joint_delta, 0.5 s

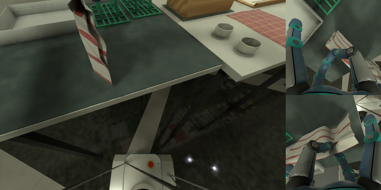R joints 90 7 -64 84 80 -95 -36, 377 104 200, 9 6 -99, -63 78 -1, 0, tips 0 -8 120, 76 0 122, 0 5 118, -75 0 121. L joints 88 43 -71 76 -91 91 -17, 562 181 222, 10 2 -99, 37 -93 2, 0, tips 0 3 119, 77 0 121, 0 -2 118, -76 0 122. Torso joints 500. Base. Head 0 56. Camera 148 0 231, 56 0 -83, 0 -100 0

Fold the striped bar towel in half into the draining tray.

R500534491542504481432500t500520484i500500500m500473477r500500500 L489524512544502483595501t500482485i500500500m500525476r499500500 B500500500
